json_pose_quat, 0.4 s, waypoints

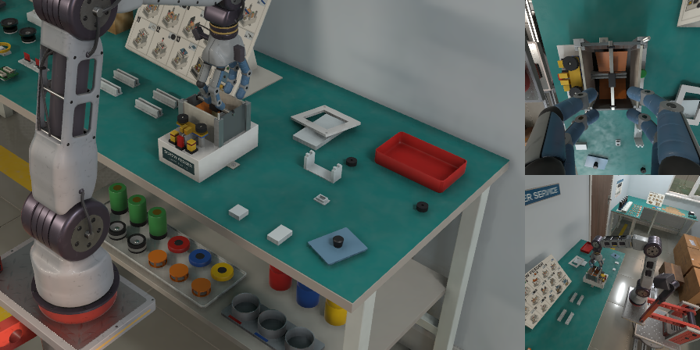R 766 2 159, 0 0 -100, 100 -2 0, 42, tips 18 -29 147, 18 29 147, -18 29 147, -18 -29 146. Base. Camera -389 -1053 1100, 62 51 -59, 64 -76 2
{"arm": {"position": [0.766, 0.002, 0.159], "rotation": [0.000, -0.713, -0.701, -0.001], "gripper": 0.042, "thumb": [0.018, -0.029, 0.147], "index": [0.018, 0.029, 0.147], "middle": [-0.018, 0.029, 0.147], "ring": [-0.018, -0.029, 0.146]}, "base": [0.000, 0.000, 0.000]}

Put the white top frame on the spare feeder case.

{"arm": {"position": [0.766, -0.007, 0.159], "gripper": 0.049, "thumb": [0.018, -0.032, 0.147], "index": [0.018, 0.032, 0.147], "middle": [-0.018, 0.032, 0.147], "ring": [-0.018, -0.032, 0.147]}}
